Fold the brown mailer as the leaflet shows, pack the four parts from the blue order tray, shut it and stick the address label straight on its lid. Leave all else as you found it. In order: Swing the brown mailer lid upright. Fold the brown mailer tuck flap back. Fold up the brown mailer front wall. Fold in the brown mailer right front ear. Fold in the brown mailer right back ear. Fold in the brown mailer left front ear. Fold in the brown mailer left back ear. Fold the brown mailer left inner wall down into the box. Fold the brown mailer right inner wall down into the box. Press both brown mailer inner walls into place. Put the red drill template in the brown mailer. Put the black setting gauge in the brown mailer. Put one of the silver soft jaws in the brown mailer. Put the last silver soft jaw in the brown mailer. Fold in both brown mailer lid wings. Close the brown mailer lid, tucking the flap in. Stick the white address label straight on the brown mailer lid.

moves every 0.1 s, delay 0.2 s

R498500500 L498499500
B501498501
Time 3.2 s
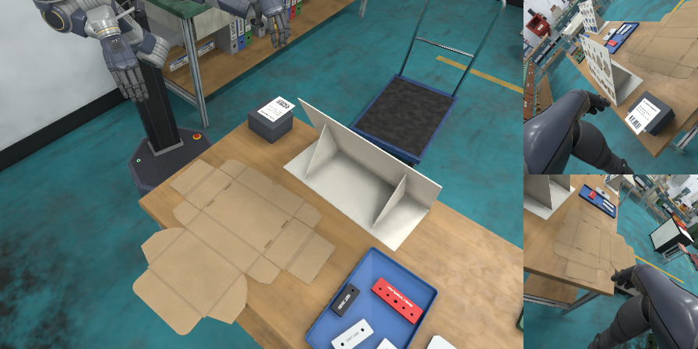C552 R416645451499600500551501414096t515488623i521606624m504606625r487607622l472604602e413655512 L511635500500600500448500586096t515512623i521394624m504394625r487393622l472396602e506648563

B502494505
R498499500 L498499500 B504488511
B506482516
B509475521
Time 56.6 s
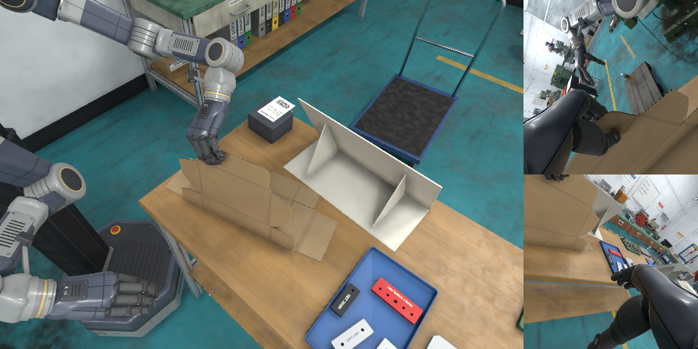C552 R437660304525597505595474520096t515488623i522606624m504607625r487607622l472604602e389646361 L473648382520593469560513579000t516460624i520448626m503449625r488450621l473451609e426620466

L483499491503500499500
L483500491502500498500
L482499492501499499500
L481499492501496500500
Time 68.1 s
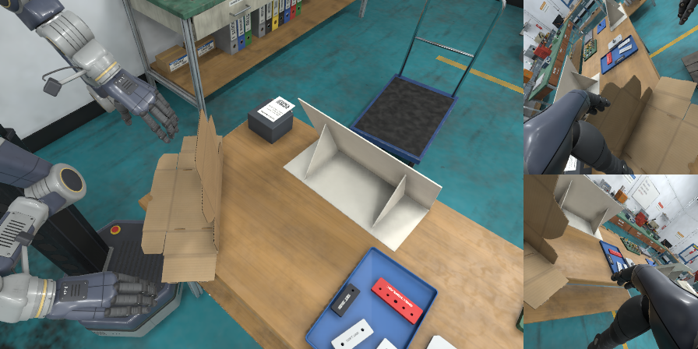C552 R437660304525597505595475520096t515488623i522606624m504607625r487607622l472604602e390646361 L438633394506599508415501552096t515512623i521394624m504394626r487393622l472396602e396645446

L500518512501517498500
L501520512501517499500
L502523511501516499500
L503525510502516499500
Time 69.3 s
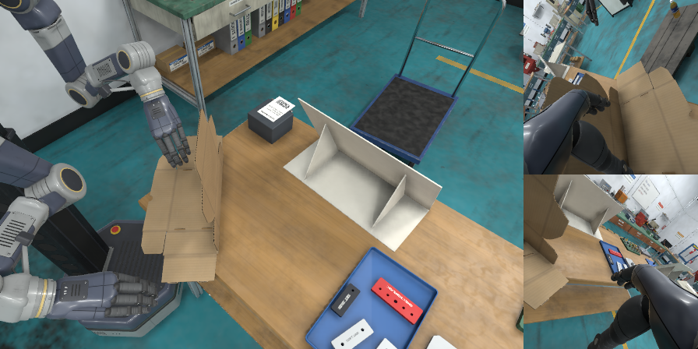C552 R437660304525597505595474520096t515488623i522606624m504607625r487607622l472604602e390646361 L447664405517599504475501597096t515512623i521394624m504394626r487393622l472396602e376652458

L506513502
hold
hold
hold
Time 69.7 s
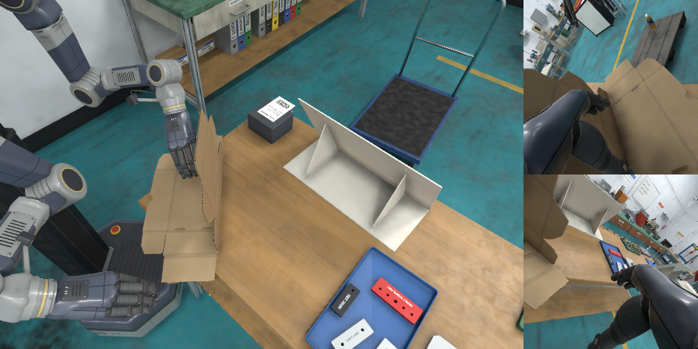C552 R437660304525597505595475520096t515488623i522606624m504607625r487607622l472604602e390646361 L452674406517599500489502599096t515512623i521394624m504394626r487393622l472396602e378652458

hold
L500500500
hold
hold
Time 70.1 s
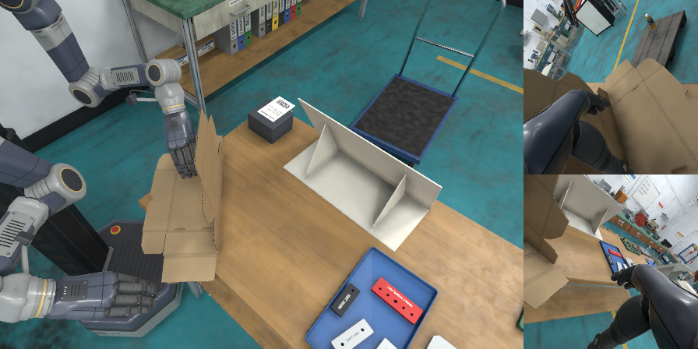C552 R437660304525597505595475520096t515488623i522606624m504607625r487607622l472604602e390646361 L452674406517598500489502599096t515512623i521394624m504394626r487393622l472396602e378652458

L499499500
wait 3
R499504501e503503501 L499504500e501504500
R499511501e503511501 L499511500e501512500
R499518501e501518500 L499519501e501519500
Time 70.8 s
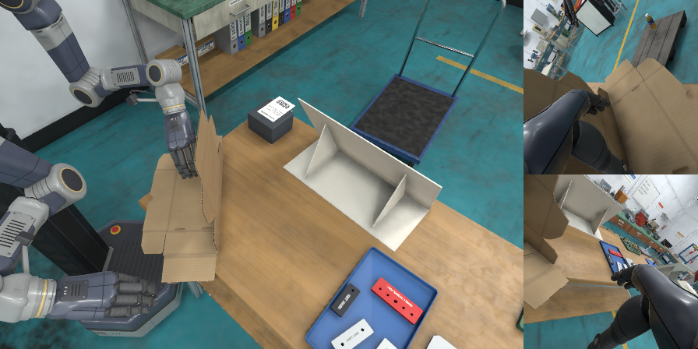C552 R437660304525597505595474520096t515488623i522606624m504607625r487607622l472604602e390647361 L452674406517598500489502599096t515512623i521394624m504394626r487393622l472396602e378652458

R499523500e498522500 L499524501e500521500
R499526500e496522501 L499526501e499521500
R499523501e498521501 L499522500e500520500
R499519501e500520500 L499519500e501520500
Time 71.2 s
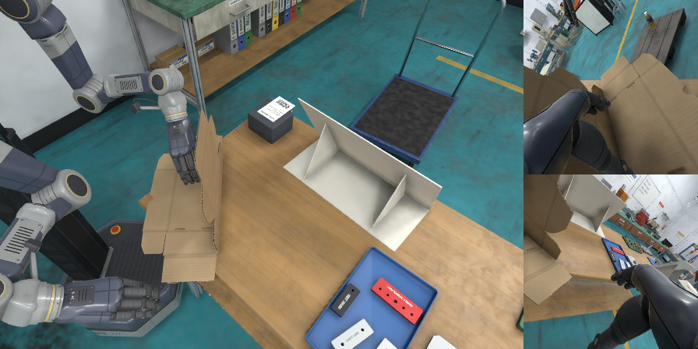C552 R437670304525597505595474520096t515488623i522606624m504607625r487607622l472604602e389656361 L452684406517598500489502599096t515512623i521394624m504394626r487393622l472396602e377661458

R499518501e501520500 L499518501e501520500
R499519500e501520500 L499519501e501520500
R499518500e501520500 L499518500e501520500
R499513501e504518499 L499514500e503519500
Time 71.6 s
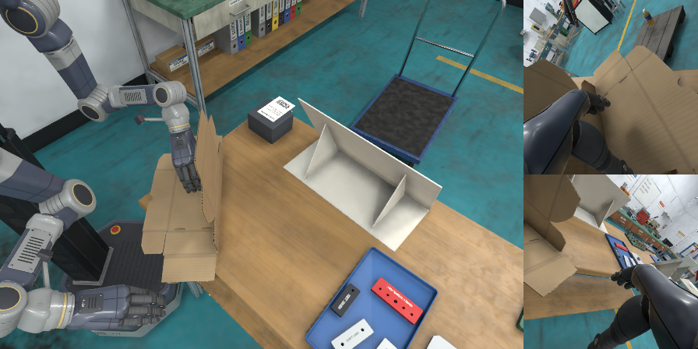C552 R437679304525597505595474520096t515488623i522606624m504607625r487607622l472604602e389665361 L452693406518598500489502599096t515512623i521394624m504394626r487393622l472396602e377670458

R499506501
hold
hold
hold
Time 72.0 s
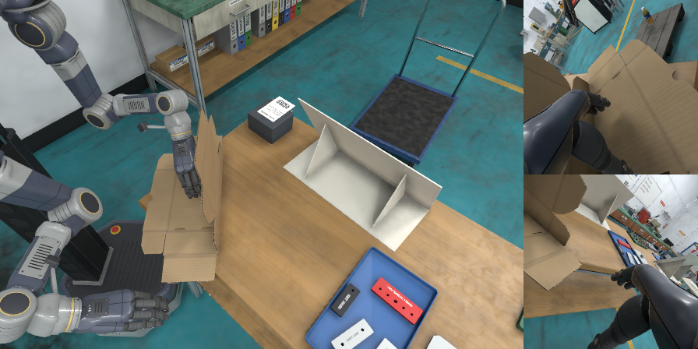C552 R437684304525597505595475520096t515488623i522606624m504607625r487607622l472604602e390669361 L452698405517598500489502599096t515512623i521394624m504394626r487393622l472396602e378675458

hold
hold
Re493505497
Re483509493
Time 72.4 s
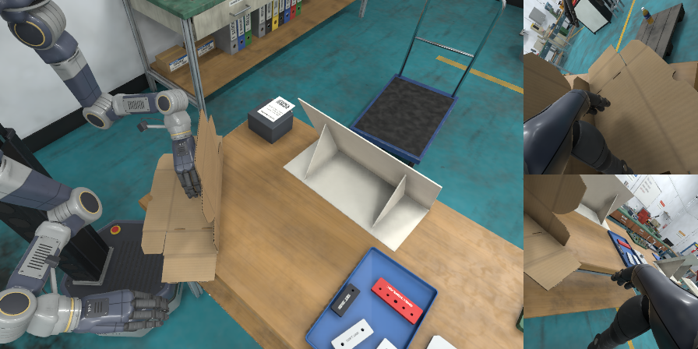C552 R437684304525597505595475520096t515488623i522606624m504607625r487607622l472604602e390669361 L452698406517598500489502599096t515512623i521394624m504394626r487393622l472396602e378675458

R498499500e479509492
Re479508492
R497501501501499498500e477507493 L500502500
R490504503502497492500 L504506499
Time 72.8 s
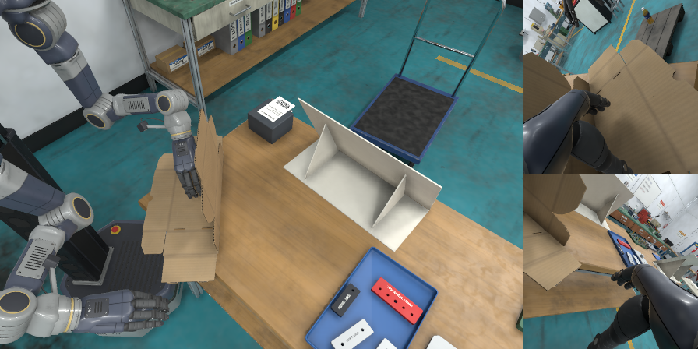C552 R437684304525597505595475520096t515488623i522606624m504607625r487607622l472604602e382673358 L452698405517598500489502599096t515512623i521394624m504394626r487393622l472396602e378675458

R483506505504496487500 L507510498
R479507506505495485500 L506510499
R478507508504494485500e428502489 L504509499
R477508510504494485500 L502508500
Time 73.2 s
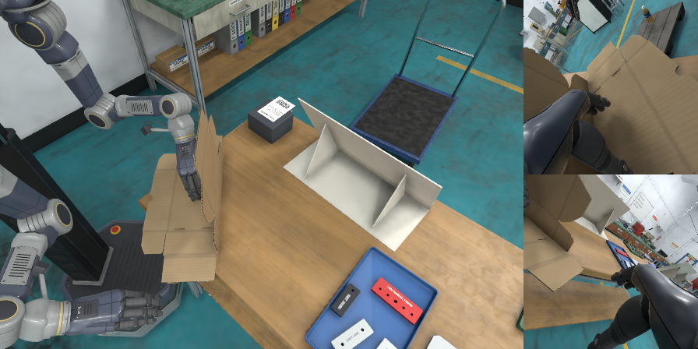C552 R432686306540591512588459524096t515488623i522606624m504607625r487607622l472604602e364676357 L455702405517599500489502599096t515512623i521394624m504394626r487393622l472396602e379675458

R476510512506495485500 L500508501
R476512514506495486500 L499507501
R475513517505494487500 L499507501
R472513521505491489500 L500506501
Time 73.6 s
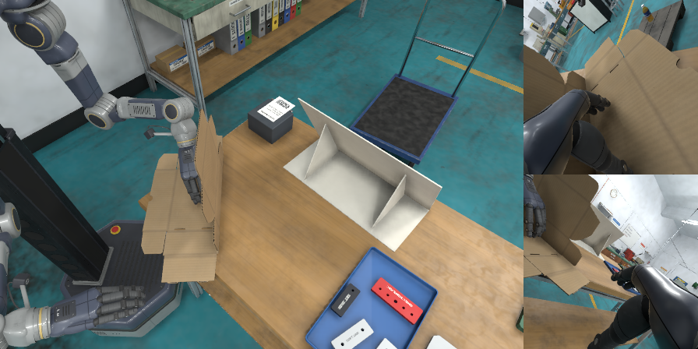C552 R422690312557579521574439527096t515488623i522606624m504607625r487607622l472604602e338673356 L455705405517598500489502599096t515512623i521394624m504394626r487393622l472396602e379675458

R469514525505490491500e475489502 L499507501
R468516529505490492500 Lt501500500
R468518530505490492500
R471520529505490492500
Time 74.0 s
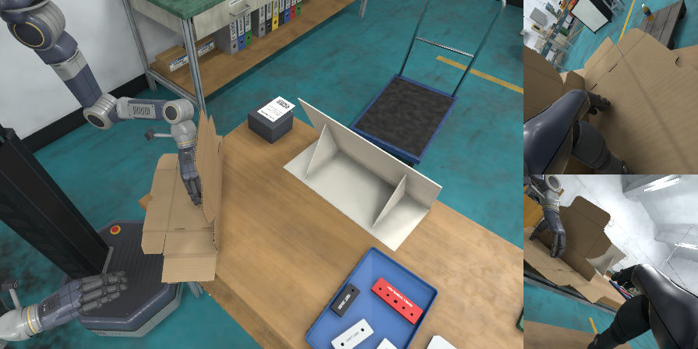C552 R409696323565568535560426532096t515488623i522606624m504607625r487607622l472604602e327668358 L455706404518598499489503599096t514513623i521394624m504394625r487393622l472396602e379675458

R476522528505489492500 Lt502499501m500499500
R484527526505489494500e497499488
R493533523504489497500e500501478
R500540522503488498500e510507474
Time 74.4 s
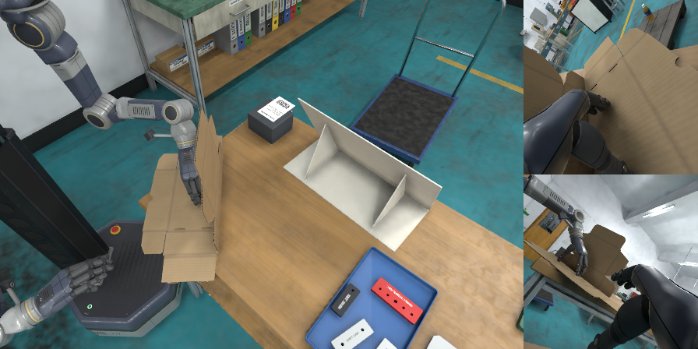C552 R399706336566556549545417534096t515488623i522606624m504607625r487607622l472604602e324666358 L455706404518598499489503599096t514513623i521394624m504394625r487393622l472396602e379675458

R505542521502489498500e519510472 Lt502499500
R508540520502490498500
R509536519501491499500
R509529519501492499500 Lt503498501
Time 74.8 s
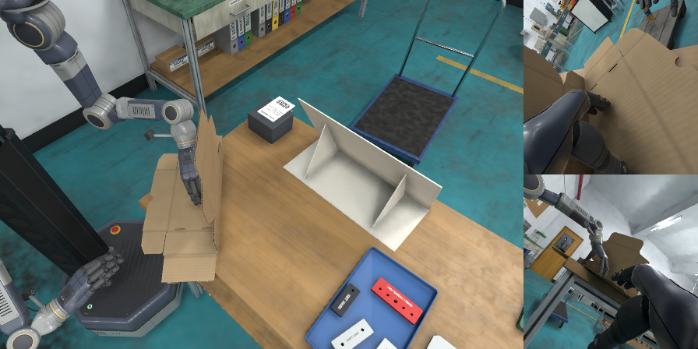C552 R400724346559551562536414537096t515488623i522606624m504607625r487607622l472604602e332670347 L455706404518598499489503599096t514513622i521394624m504394625r487393622l472396602e379675458

R508521516501493499500 Lt503497501m500499501
R507516514501494499500
R506514514501494499500 Lt503497501i500501500m499498501
R508509518501495499500 Lt503496501
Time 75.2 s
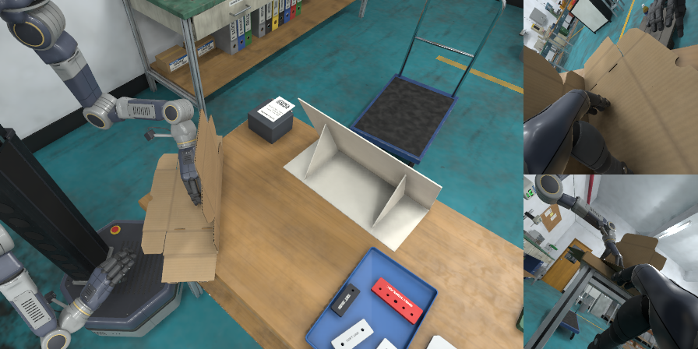C552 R403734353554548569530412538096t515488623i522606624m504607625r487607622l472604602e344673340 L455706404518598499489503599096t515513622i521394624m504394625r487393622l472396602e379675458

R510504523501496500500 Lt503495501
R512499526
R514495527500499500500e496503523 Lt503494501
R515492525 Lt503495501
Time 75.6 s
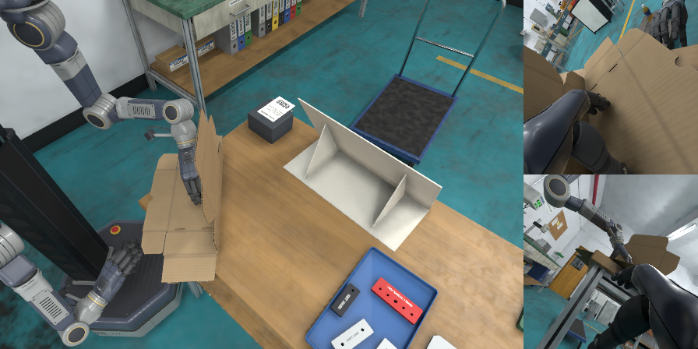C552 R408736363550547573527412538096t515488623i522606624m504607625r487607622l472604602e348674342 L455705405518598499489503599096t515512622i521395624m504393626r487393622l472396602e379675458

R514491523e488498506 Lt503496501i501500500
R512491519500500500500 Lm500501500
R505494511 Lm500502500
hold
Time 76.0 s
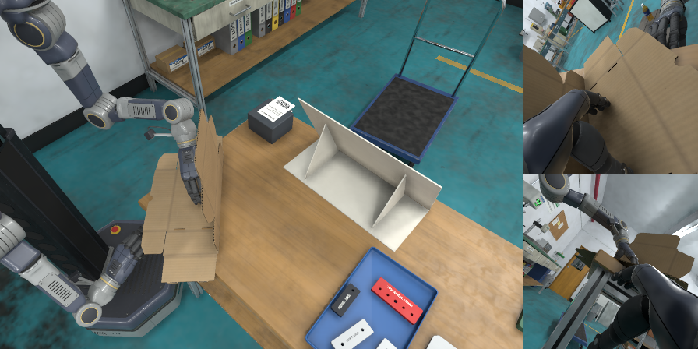C552 R414732373549547573526412539096t515488623i522606624m504607625r487607622l472604602e344674346 L455705405518598500489502599096t515512622i521394624m504392625r487393622l472396602e379675458

Li500501500
Li500502501
Li500503501
Li499505502m500502501
R501500500
Li499506502
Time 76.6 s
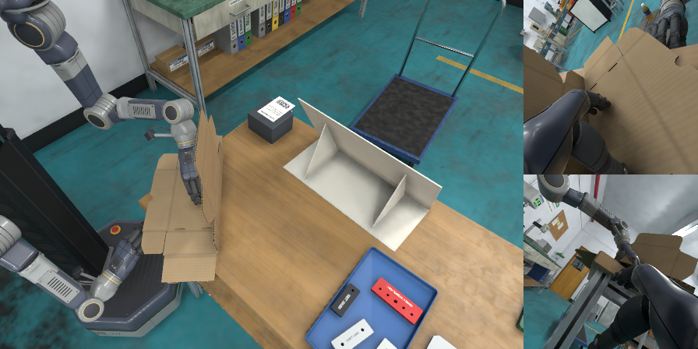C552 R414732374550547573526412539096t515488623i522606624m504607625r487607622l472604602e343674346 L455706405518598500489502599096t515513622i521395624m504393625r487393622l472396602e379675458

Li500505501m500502501
hold
Lm500502500
L499507501m500502500
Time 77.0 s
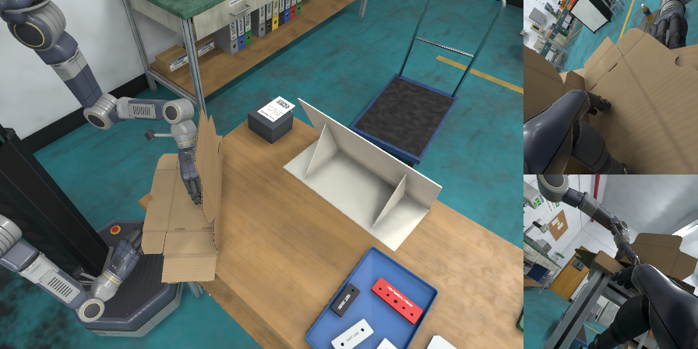C552 R414732374550547573526412539096t515488623i522606624m504607625r487607622l472604602e343674346 L455705405518598499489503599096t515513622i521397625m504393625r487393622l472396602e379675458

hold
Li500506501
hold
Li500508502
Li500509502
Lt502495501i500510503
Li500511503
Li500512503
hold
hold
Lm500499500
R500500500 Li500511502
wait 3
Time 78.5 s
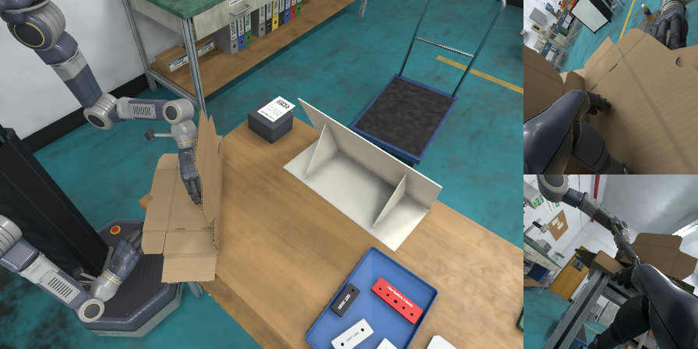C552 R414732374550547573526412539096t515488623i522606624m504607625r487607622l472604602e344674346 L455705404518598499489503599096t515513622i521398625m504394625r487393622l472396602e379675458

hold
R497493500
R495485500499500500500
R495482500498500501500
R496481500498501501500
R497481500496501503500e474488490
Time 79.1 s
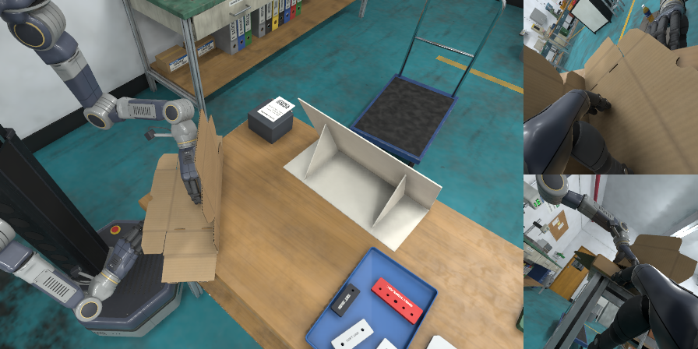C552 R413728373549548573527412540096t515488623i522606624m504607625r487607622l472604602e336672343 L455705404518598499489503599096t515513622i521398625m504394625r487393622l472396602e379675458

R499480500493501504500 Lt502495501
R501479500492502505500r500502499
R502479501491503506500r500503499
R503481502490503506500r500504499
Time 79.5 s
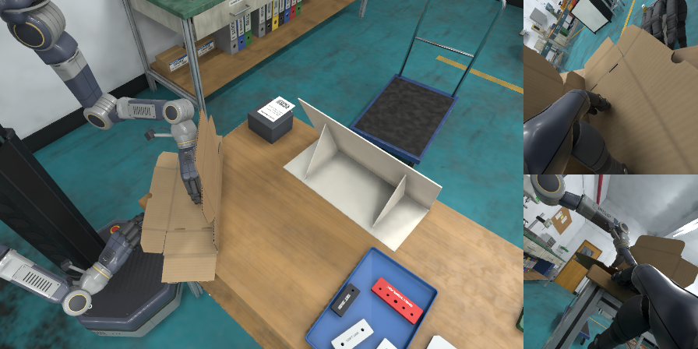C552 R412720373547557568532418546096t515488623i522606624m504607625r488604623l472604602e325666340 L455705404518598499489503599096t515512622i521399625m504394625r487393622l472396602e379675458

R503482502490503506500r500505499
R504483503490504506500l500504498
R504484503490504506500r499503499l500505497e486486490
R505485503491504506500l499506496 Li502510503
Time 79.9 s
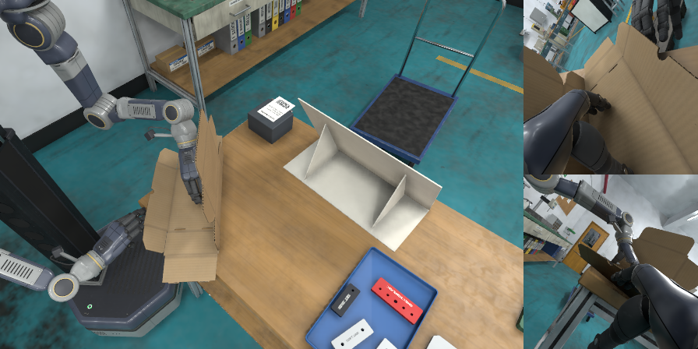C552 R413713373543571556544429555096t515488623i522606624m504607625r488607622l472600604e316660338 L456705404518598499489503599096t515512622i520399625m504394625r487393622l472396602e379675458

R505486504491504507500r500500499l499507496 Li502510503
R505487504490505507500 Li502509502
R506488504490505507500r500499500
R506489505491505507500l498509495 Lt503496501i502507501
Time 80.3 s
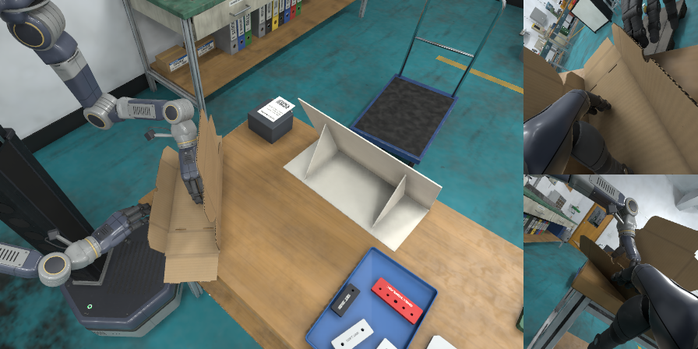C552 R414707373538582542555443561096t515488623i522606624m504607625r487608621l473601604e311654333 L456705404518598499489503599096t515512622i520400626m504394625r487393622l472396602e379675458

R506490505491505507500l497509495
R507491506491505508500r500499501
R508491506492505508500l497507495
R508492506492505508500l498505497 Li502508502
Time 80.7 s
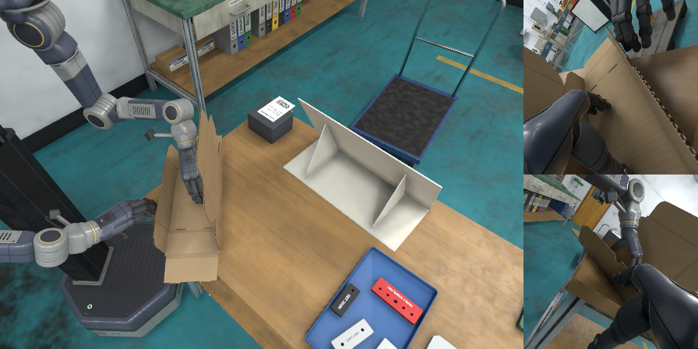C552 R416703375530591528566459563096t515488623i522606624m504607625r487608621l472604602e313653328 L456705404518598499489503599096t515512622i520400625m504394625r487393622l472396602e379675458

R509493506491505509500 Li502509502
R510493506491505509500l498504498
R511493506491505510500 Li503509502
R512494506492504510500l499503498
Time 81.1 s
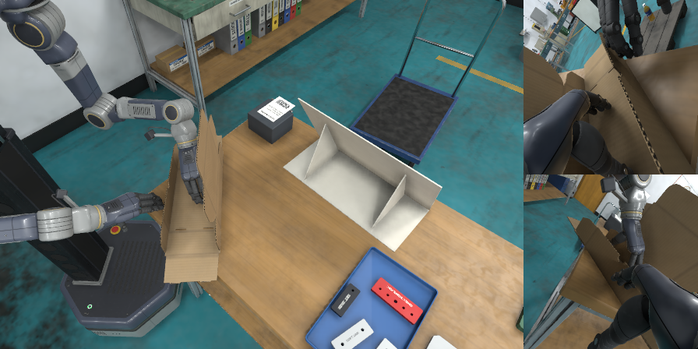C552 R419699377519597515575475561096t515488623i522606624m504607625r487607622l471606601e318660335 L456705404518598499489503599096t515512622i520400626m504394625r487393622l472396602e379675458

R512494506492504509500 Lt503496501
R507497504494503506500l499501499
R503501501498501503500r499503499
Rr499506498l501497502
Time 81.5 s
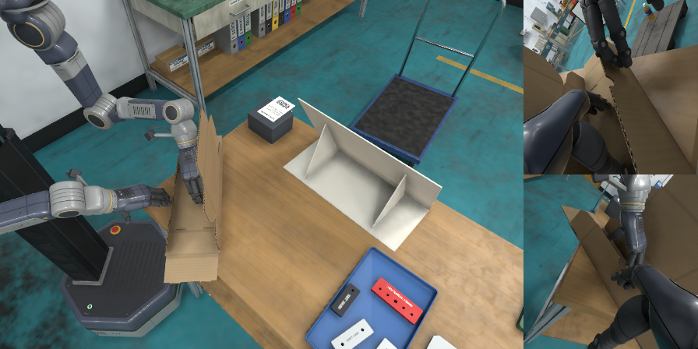C552 R424696379508600504581491557096t515488623i522606624m504607625r488602623l471609599e329668340 L456705404518598499489503599096t516512622i521400626m504394625r487393622l472396602e379675458

R500503499r499507497l501498502
Rr498508497
Rr498509497l501497502
Rr498509497 Lt503496501
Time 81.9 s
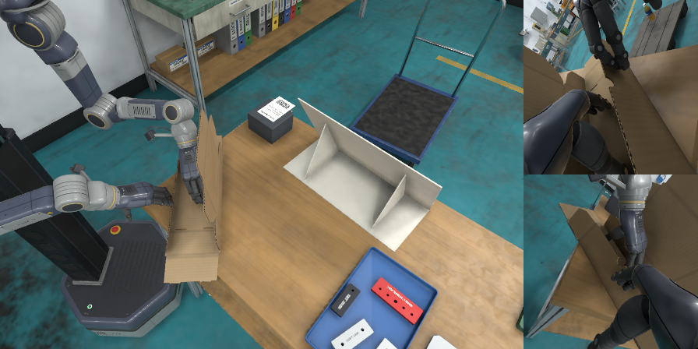C552 R424696379507600504582492557096t515488623i522606624m504607625r489603622l471607601e329668340 L456705404518598499489503599096t516512622i521400626m504394625r487393622l472396602e379675458

Rr498509498l501497502
Rr498509498l500498501 Li501509502
Rr498509498l499500500
Rr498509497
